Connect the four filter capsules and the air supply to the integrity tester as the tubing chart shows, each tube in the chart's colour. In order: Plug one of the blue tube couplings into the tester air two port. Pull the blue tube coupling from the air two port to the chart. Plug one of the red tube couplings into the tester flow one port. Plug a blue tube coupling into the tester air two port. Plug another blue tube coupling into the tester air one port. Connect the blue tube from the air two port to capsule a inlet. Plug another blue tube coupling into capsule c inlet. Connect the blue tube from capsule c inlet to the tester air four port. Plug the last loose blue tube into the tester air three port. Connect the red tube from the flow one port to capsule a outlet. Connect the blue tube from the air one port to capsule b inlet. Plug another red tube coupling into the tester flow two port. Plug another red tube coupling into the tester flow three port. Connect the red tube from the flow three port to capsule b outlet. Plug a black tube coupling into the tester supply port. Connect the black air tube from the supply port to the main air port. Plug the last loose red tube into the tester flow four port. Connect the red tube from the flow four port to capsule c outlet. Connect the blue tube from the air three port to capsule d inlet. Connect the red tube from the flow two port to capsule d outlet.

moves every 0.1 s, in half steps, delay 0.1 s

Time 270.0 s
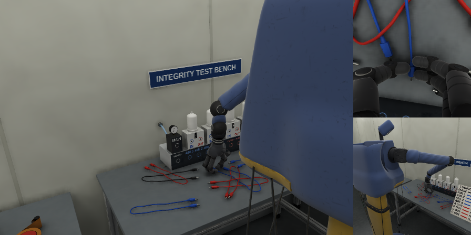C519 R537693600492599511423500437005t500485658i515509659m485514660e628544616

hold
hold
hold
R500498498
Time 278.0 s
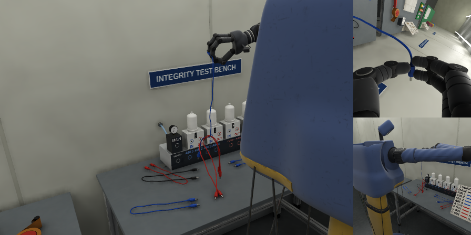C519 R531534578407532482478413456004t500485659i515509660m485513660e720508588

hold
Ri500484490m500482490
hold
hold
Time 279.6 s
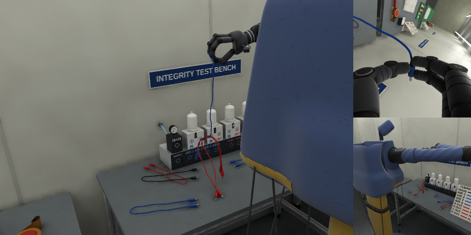C519 R531534578407532482479413456004t500485659i515508660m485513660e720508588

hold
hold
hold
hold
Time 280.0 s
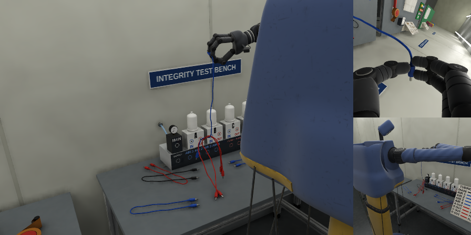C519 R531534578407532482479413456004t500485659i515508660m485513660e720508588

hold
hold
hold
hold
hold
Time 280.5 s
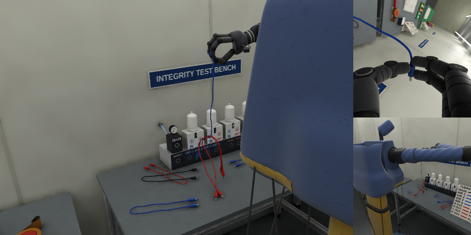C519 R531534578407532482479413456004t500485659i515508660m485513660e720508588

hold
hold
hold
hold
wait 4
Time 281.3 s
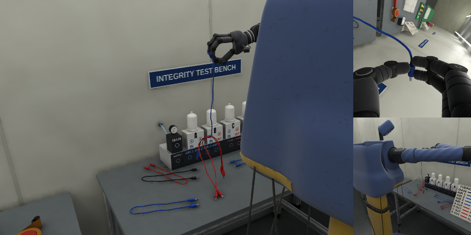C519 R531534578407532482479413456004t500485659i515508660m485513660e720508588

hold
hold
hold
hold
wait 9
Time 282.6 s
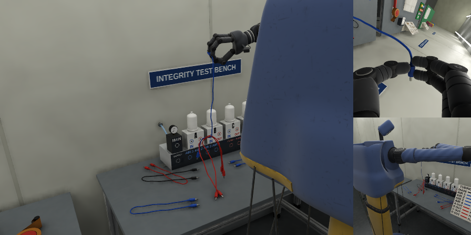C519 R531534578407532482479413456004t500485659i515508660m485513660e720508588

hold
hold
hold
hold
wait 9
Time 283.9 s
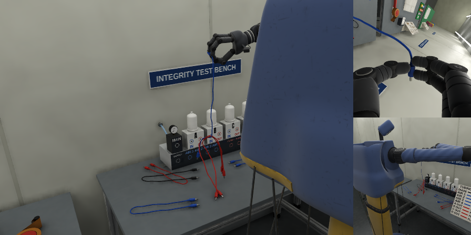C519 R531534578407532482479413456004t500485659i515508660m485513660e720508588

hold
hold
hold
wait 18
R520482494502500500500
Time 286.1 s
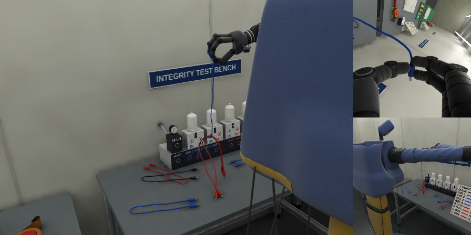C519 R531534578407532482479413456004t500485659i515508660m485513660e720508588

R541466492502502500500
R557454489502502500500
R559452488504502500500
R557454489504502502500
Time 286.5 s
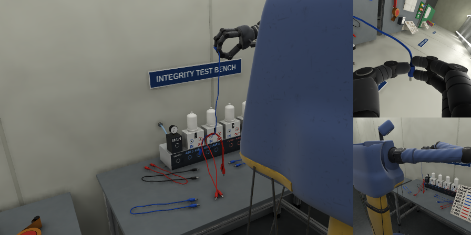C519 R540528577407532484478414455004t500485659i515508660m485513660e727509581

R557458489
R557460487502502500500
R559462484504502500500
R555468483
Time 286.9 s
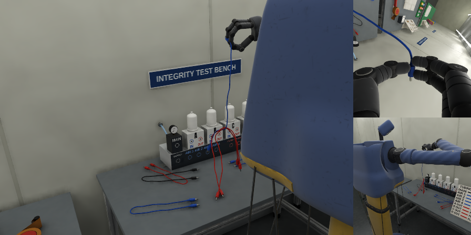C519 R553520575406532486478415453004t500485659i515508660m485513660e738511570

R545474486502500502500
R523484490
R505494493502500500500
hold
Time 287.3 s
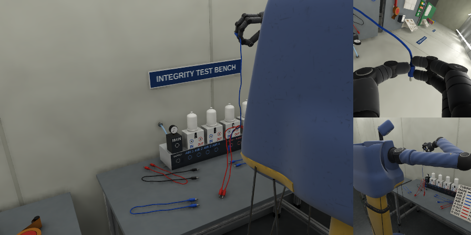C519 R561515573406531487478415452004t500485659i515508660m485513660e745514561

hold
R500496496
hold
hold
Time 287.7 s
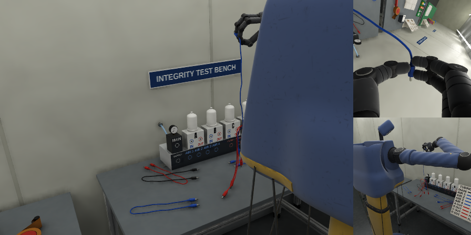C519 R561516574406532488478415451004t500485659i515508660m485513660e745514561

R499494494
R500496496
hold
hold
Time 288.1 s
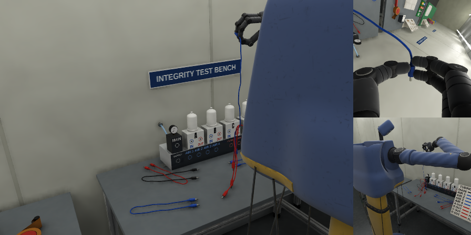C519 R561515573406532488478415451004t500485659i515508660m485513660e745514561

hold
hold
hold
hold
